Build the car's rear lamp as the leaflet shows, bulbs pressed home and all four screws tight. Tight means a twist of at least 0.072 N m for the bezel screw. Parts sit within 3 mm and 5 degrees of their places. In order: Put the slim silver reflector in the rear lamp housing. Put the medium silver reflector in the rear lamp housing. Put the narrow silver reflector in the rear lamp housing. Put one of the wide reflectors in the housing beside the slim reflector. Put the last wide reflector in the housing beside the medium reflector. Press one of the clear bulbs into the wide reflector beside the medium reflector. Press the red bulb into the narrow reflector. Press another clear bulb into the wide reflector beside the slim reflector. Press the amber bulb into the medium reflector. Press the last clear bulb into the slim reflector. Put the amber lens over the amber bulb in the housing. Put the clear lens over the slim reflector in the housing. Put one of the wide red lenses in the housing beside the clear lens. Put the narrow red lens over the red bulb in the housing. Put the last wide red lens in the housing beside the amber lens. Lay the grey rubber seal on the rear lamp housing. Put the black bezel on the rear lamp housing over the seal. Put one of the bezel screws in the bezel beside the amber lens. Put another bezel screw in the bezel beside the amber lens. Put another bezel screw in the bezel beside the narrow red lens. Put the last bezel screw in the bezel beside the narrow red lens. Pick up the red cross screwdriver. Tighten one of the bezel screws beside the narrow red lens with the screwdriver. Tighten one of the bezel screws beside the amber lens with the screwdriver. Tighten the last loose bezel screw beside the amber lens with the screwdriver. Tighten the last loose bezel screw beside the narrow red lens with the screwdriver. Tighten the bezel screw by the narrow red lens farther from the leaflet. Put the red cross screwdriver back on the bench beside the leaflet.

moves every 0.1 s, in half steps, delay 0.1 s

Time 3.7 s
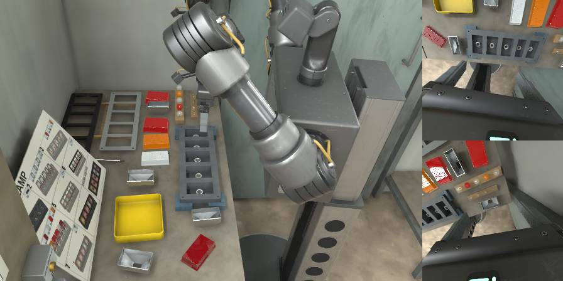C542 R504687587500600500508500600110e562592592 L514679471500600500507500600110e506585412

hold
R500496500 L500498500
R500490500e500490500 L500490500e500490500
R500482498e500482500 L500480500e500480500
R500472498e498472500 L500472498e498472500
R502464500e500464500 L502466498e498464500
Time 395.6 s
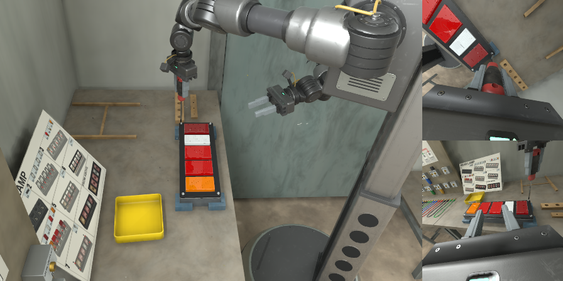C542 R554695506409521465464500593041e624665589 L493697529500600500422499562032e517600478

L500500500500392500500
L498500500500392500500
L500500500500394500500
L500500500500394500500
L500500498500394500500
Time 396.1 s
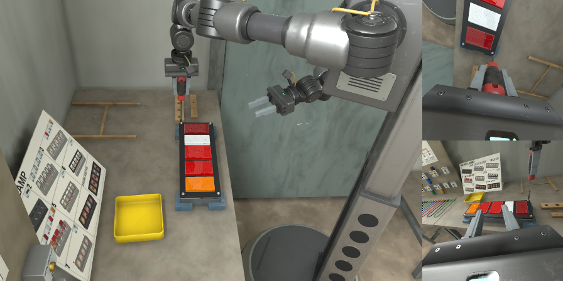C542 R554695506409521465464500593041e624665589 L493697529500600500403500477032e518605478

L500500498500394500500
L500500498500392500500e500502498
L500498500500394500500
L500498500500394500500e500496498
L500500498500394500500
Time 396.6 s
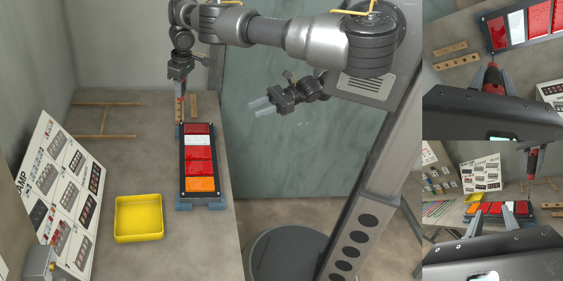C542 R554695506409521465464500593041e624665589 L493697529500600500467500406032e519607478

L500498498500394500500e498498496
L500500498500392500500e498494496
L500498498500392500500
L502498500500394500500e500498498
L502500500500394500500
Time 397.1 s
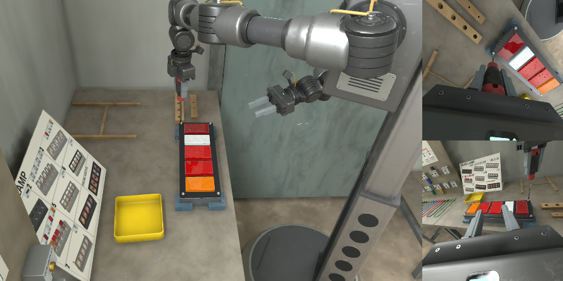C542 R554695506409521465464500593041e624665589 L493697528500600500561500421032e518607478

L502498500500392500500e500498498
L502500498500392500500
L500498498500392500500e498498498
L502500500502392498500
L502500500500398500500e500496498
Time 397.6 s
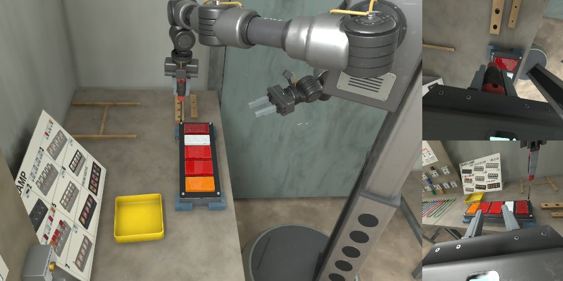C542 R554695506409521465464500593041e624665588 L493697528500600500600500508032e518607477

L502502500500436500500
L500502500
L500508500
L500512498500500500500
hold
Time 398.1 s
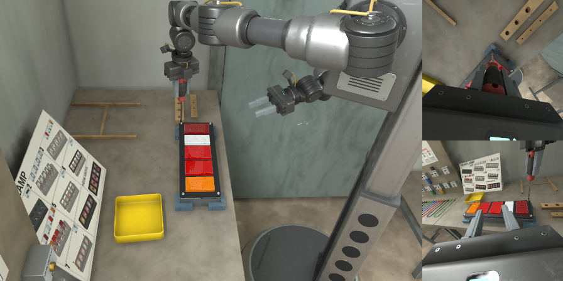C542 R554695506409520465464500593041e624665589 L493698528500600500584500554032e518608477

L500506500
hold
hold
L498506500500544500500
L498506500500588500500
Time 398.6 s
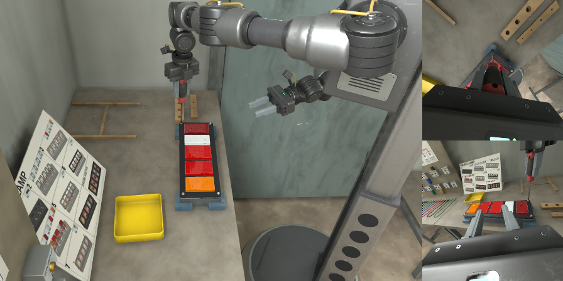C542 R554695506409520465464500593041e624665588 L494699528500600500586500551032e519608478

L498506500500608500500
L498506500500610500500
L500506500500610502500
L500506500500608502500
L498506500500610502500
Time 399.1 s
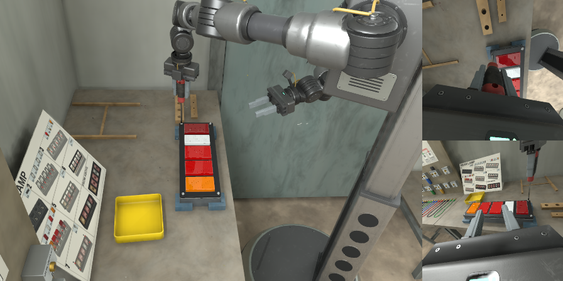C542 R554695506409520465464500593041e624665588 L493699528500600500590500457032e518604478

L498506502500608502500
L498506502500608502500e502494504
L498506502500610502500e502502502
L498506502500610502500
L498506500500610502500e498502502
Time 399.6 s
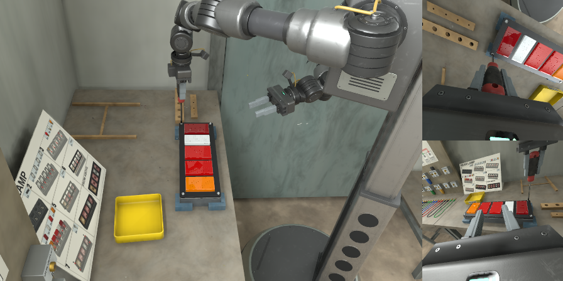C542 R554695506409520465464500593041e624664588 L493699528500600500513500401032e518601479

L498506500500610502500e500508498
L498506500502610500500e498508494
L498506500502608500500e498504496
L500506502500608500500e502504502
L500506502500610502500e500504500
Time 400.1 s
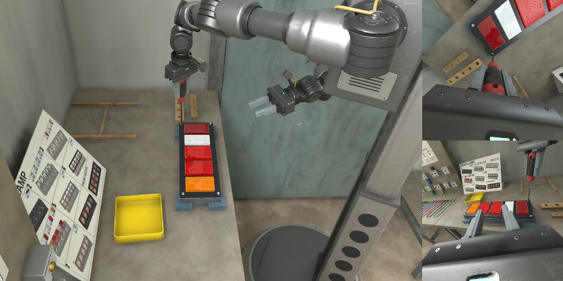C542 R554695506409520465464500593041e624664588 L493699528500600500424500435032e518601479

L500506502502610502500
L500506500502610500500e496502496
L500506500502610500500e498508496
L500506500500610500500e502506496
L498506500500610500500e500504498
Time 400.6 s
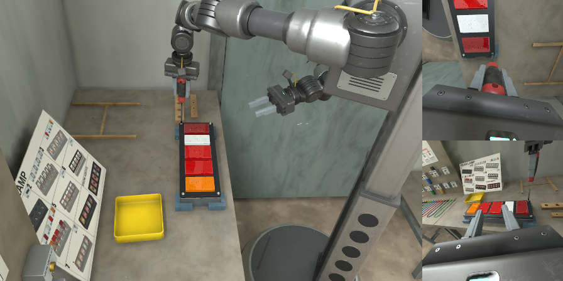C542 R554695506409520465464500593041e624664588 L494699528500600500404500529032e518601479

L498504500500610500500
L498504500500602500500
L500496500500564500500
L502490500500518502500
L500490502502460500500
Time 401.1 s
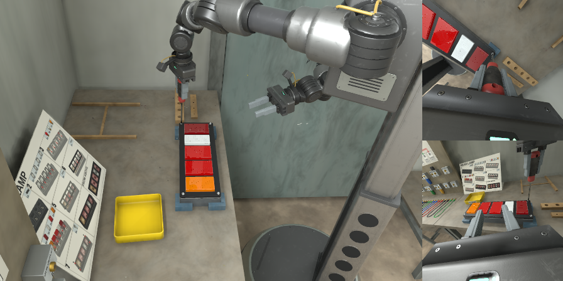C542 R554695506409521465464500593041e624665589 L494698528500600500452500588032e518598479

L500494500502416500500
L500498498500396500500
L500498500500392500500
L500500500500392500500
L500500500500392500500
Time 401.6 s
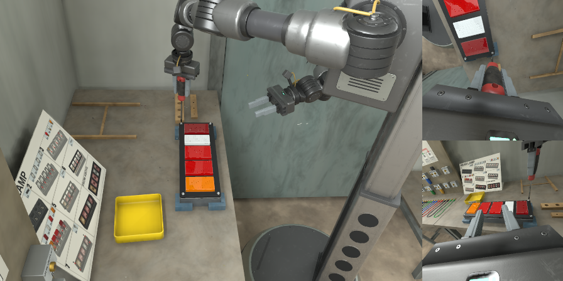C542 R554695506409521465464500593041e624665589 L494697529500600501404500527032e517601478

L500500500500392500500
L500500498500394500500
L500500498500392500500
L498500498500394500500
L500500498500394498500e504504502
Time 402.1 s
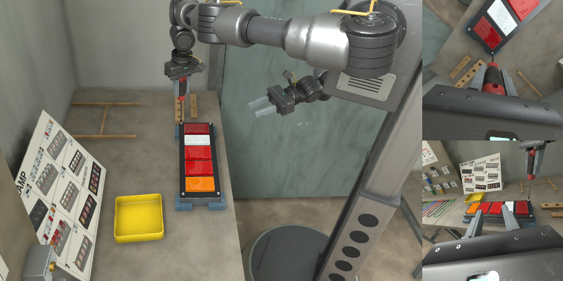C542 R554695506409521465464500593041e624665589 L493697529499600500425500433032e518607477

L500500498500392500500e500496500
L500500500500392500500e500496500
L500500500500394500500
L500498500500392500500e500498498
L500498498500392500500
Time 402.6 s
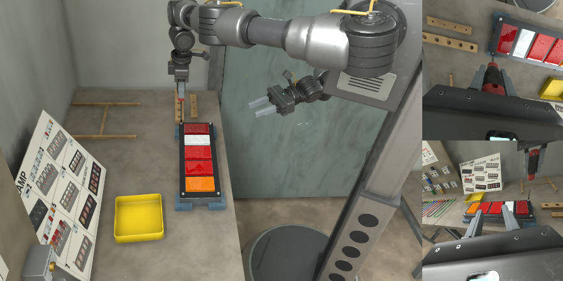C542 R554695506409521465464500593041e624665588 L493698528500600500516500401032e518608478

L500498498500392500500e498500496
L502500498500392500500e498498498
L502500498500394500500
L500500498500394500500e500500498
L502500500500392498500e500494500
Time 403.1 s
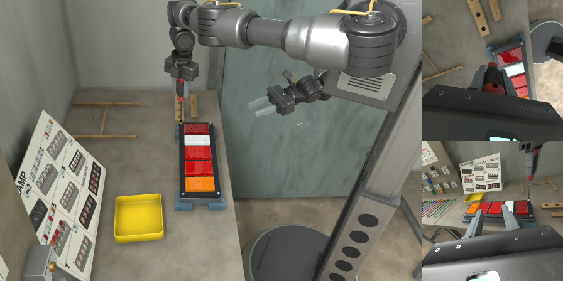C542 R554695506409521465464500593041e624665588 L493698528500600500592500460032e518608477

L502498500500394500500
L502498500500392500500e500502500
L500500500500398500500
L500502500500438500500e502500502
L502504500500478500500
